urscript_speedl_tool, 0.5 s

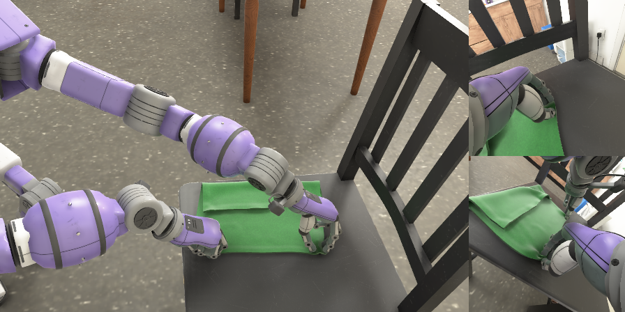R -49 752 466, 3 100 1, 98 -3 18, 2, tips 16 43 120, 23 62 124, 6 58 122, -10 41 58. L 201 750 483, 11 95 -30, -99 7 -13, 13, tips 16 -31 124, 24 -59 125, 6 -61 125, -10 -40 66. Camera 1221, 2 70 71, 100 -2 0

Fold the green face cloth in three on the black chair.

speedl(in_tool([-0.001, 0.007, 0.001, 0.00, 0.00, 0.00]), a=5) # right
rq_move(255) # right
set_thumb([0.001, 0.009, -0.001]) # right
set_index([-0.001, -0.005, 0.001]) # right
set_middle([0.000, -0.006, 0.000]) # right
set_ring([0.000, 0.002, -0.005]) # right
speedl(in_tool([0.000, 0.005, 0.000, 0.00, 0.00, -0.01]), a=5) # left
rq_move(255) # left
set_thumb([-0.001, -0.009, 0.000]) # left
set_index([0.000, 0.017, 0.000]) # left
set_middle([0.000, 0.015, 0.000]) # left
set_ring([0.000, 0.000, 0.000]) # left
